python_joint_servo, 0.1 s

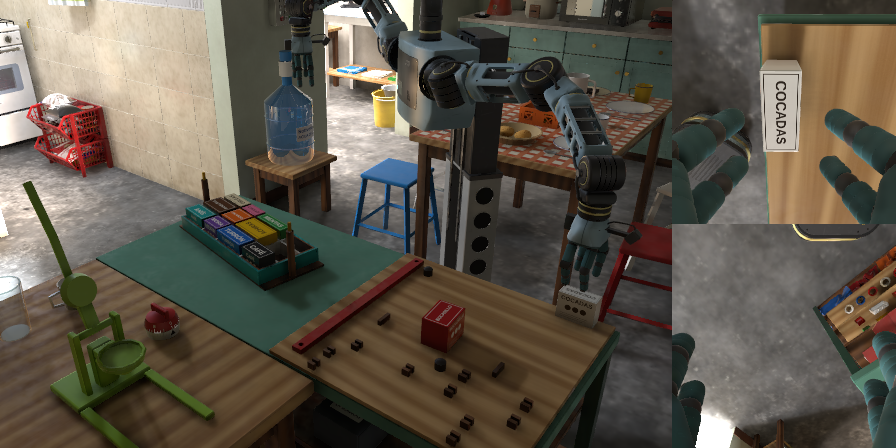R joints -14 129 30 118 -52 82 130, 384 -259 305, 0 0 -100, 0 100 0, 112, tips 19 -66 131, 19 66 131, -19 66 131, -19 -66 131. L joints 66 127 -108 56 -55 69 -40, -34 760 117, 1 -1 -100, 77 64 0, 51, tips 19 34 131, 19 -33 131, -19 -33 131, -19 34 131. Torso joints 733. Base. Camera 634 1721 779, -15 -88 -45, -98 18 -2
right.servo_j([-0.246, 2.247, 0.517, 2.064, -0.902, 1.425, 2.276])
right.gripper.move(0.112)
right.move_thumb(0.019, -0.066, 0.131)
right.move_index(0.019, 0.066, 0.131)
right.move_middle(-0.019, 0.066, 0.131)
right.move_ring(-0.019, -0.066, 0.131)
left.servo_j([1.147, 2.217, -1.885, 0.984, -0.952, 1.208, -0.706])
left.gripper.move(0.051)
left.move_thumb(0.019, 0.034, 0.131)
left.move_index(0.019, -0.033, 0.131)
left.move_middle(-0.019, -0.033, 0.131)
left.move_ring(-0.019, 0.034, 0.131)
torso.move(0.733)
base.move(0.000, 0.000, 0.000)

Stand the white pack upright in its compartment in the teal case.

right.servo_j([-0.246, 2.247, 0.517, 2.064, -0.903, 1.426, 2.275])
left.servo_j([1.156, 2.206, -1.898, 0.948, -0.952, 1.211, -0.726])
